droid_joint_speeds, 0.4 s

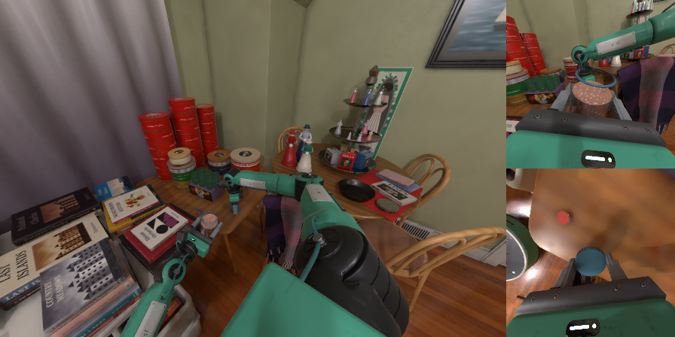R joints 46 62 -56 72 -107 79 -36, 589 -579 48, -1 0 -100, 67 -74 -1, 56. L joints 34 -7 -63 81 -110 16 -58, 505 -353 206, 22 -97 0, -94 -21 -28, 65. Torso joints 588. Camera 108 -77 722, 50 -69 -52, -81 -58 0

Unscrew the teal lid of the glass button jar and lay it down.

[-0.06, -0.09, -0.03, -0.14, -0.02, -0.11, -0.03, 0.58, 0.00, 0.00, 0.00, 0.00, 0.00, 0.00, 0.00, 0.50, 0.000]
